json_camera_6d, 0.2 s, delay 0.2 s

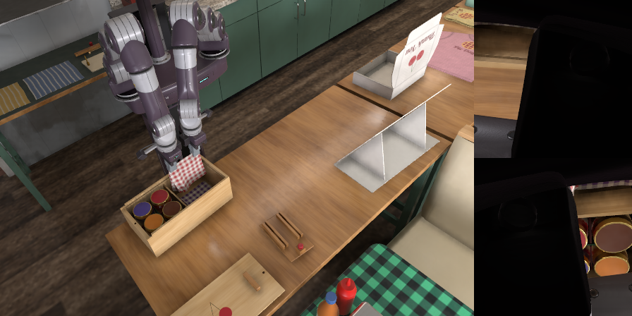R -231 32 1251, -2 60 80, 68 59 -43, 2. L -154 -24 1295, -1 60 80, -68 -59 43, 3. Base. Camera 1092, -10 -69 -71
{"right": {"position": [-0.231, 0.032, 1.251], "rotation": [0.731, -0.538, 0.420, 0.682, 0.593, -0.428], "gripper": 0.002}, "left": {"position": [-0.154, -0.024, 1.295], "rotation": [-0.732, 0.538, -0.417, -0.681, -0.591, 0.433], "gripper": 0.003}, "base": [0.000, 0.000, 0.000]}

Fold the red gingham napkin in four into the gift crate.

{"right": {"position": [-0.235, 0.049, 1.280], "rotation": [0.730, -0.541, 0.417, 0.675, 0.663, -0.322], "gripper": 0.000}, "left": {"position": [-0.159, -0.007, 1.324], "rotation": [-0.732, 0.540, -0.414, -0.674, -0.663, 0.326], "gripper": 0.000}, "base": [0.000, 0.000, 0.000]}
